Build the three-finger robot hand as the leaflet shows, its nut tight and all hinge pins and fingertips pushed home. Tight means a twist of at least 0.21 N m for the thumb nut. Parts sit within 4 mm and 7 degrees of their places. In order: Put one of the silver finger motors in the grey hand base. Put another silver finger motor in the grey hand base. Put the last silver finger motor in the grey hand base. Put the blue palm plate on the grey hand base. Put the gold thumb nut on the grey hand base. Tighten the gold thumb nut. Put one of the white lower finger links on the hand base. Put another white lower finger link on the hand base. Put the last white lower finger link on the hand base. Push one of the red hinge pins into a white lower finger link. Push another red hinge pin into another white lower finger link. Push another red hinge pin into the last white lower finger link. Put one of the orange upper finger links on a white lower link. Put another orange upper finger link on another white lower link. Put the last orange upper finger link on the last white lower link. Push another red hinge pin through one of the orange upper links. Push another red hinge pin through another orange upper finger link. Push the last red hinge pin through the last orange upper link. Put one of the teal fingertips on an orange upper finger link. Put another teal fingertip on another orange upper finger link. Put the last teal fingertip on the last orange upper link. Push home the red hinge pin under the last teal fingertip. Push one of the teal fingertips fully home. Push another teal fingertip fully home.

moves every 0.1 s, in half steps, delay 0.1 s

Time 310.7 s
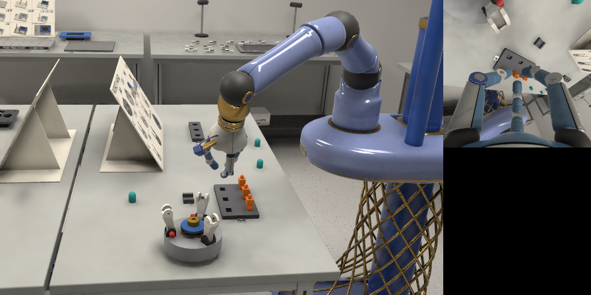C523 R505635541492591540473460588020t500481646i516509646m484509647e571554562

R503500575509474476500
R503502598511466468500
R504504616512460462500
R506502627512456458500
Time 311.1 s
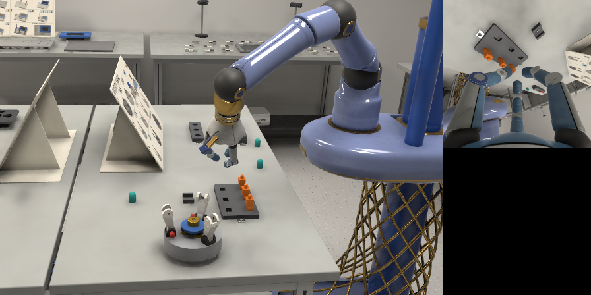C523 R505636560501589546446462575020t500481646i516509646m484509647e569548569

R506502631510454454500
R509506632509456453500
R512510633508456451500
R512512637507456449500
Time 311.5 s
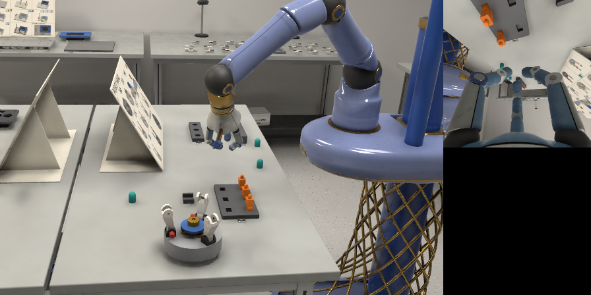C523 R507638587514583554415482550020t500481646i516509646m484509647e563542579

R509510635504458449500
R507512636501460448500
R505514632500462446500
R505514630499462447500
